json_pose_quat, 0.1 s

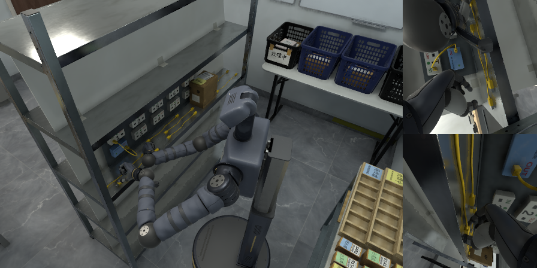R 563 -160 11, -26 -78 -57, 95 -32 0, 12, tips 15 28 124, 15 66 126, 6 43 74, -10 40 66, -21 39 60. L 628 127 81, 74 35 -57, -43 90 0, 13, tips 15 -27 124, 15 -66 126, 7 -44 74, -10 -40 66, -21 -39 60. Base. Camera -26 844 1266, 21 -68 -70, -95 -30 1
{"right": {"position": [0.563, -0.160, 0.011], "rotation": [0.271, 0.720, 0.516, -0.376], "gripper": 0.012, "thumb": [0.015, 0.028, 0.124], "index": [0.015, 0.066, 0.126], "middle": [0.006, 0.043, 0.074], "ring": [-0.010, 0.040, 0.066], "little": [-0.021, 0.039, 0.060]}, "left": {"position": [0.628, 0.127, 0.081], "rotation": [0.452, -0.193, 0.865, 0.101], "gripper": 0.013, "thumb": [0.015, -0.027, 0.124], "index": [0.015, -0.066, 0.126], "middle": [0.007, -0.044, 0.074], "ring": [-0.010, -0.040, 0.066], "little": [-0.021, -0.039, 0.060]}, "base": [0.000, 0.000, 0.000]}

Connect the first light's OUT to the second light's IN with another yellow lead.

{"right": {"position": [0.563, -0.160, 0.010], "rotation": [0.270, 0.721, 0.517, -0.375], "thumb": [0.015, 0.028, 0.125]}, "left": {"gripper": 0.012, "ring": [-0.010, -0.041, 0.066], "little": [-0.021, -0.039, 0.059]}}
